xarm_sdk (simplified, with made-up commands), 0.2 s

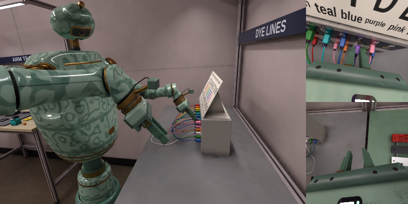R 445 -232 306, 59 17 -79, 26 -97 -1, 30. L 532 273 157, 61 1 -79, 0 -100 -1, 13. Base. Camera 531 -637 528, -25 93 -28, 97 23 -8
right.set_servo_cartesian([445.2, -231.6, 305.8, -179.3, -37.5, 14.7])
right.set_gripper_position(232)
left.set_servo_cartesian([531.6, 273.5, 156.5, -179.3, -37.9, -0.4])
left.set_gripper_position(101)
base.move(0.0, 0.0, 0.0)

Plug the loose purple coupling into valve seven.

right.set_servo_cartesian([445.2, -231.5, 305.9, -179.3, -37.5, 14.7])
left.set_servo_cartesian([538.4, 273.3, 157.1, -179.3, -37.9, -0.4])
left.set_gripper_position(0)
base.move(0.2, 0.1, 0.0)
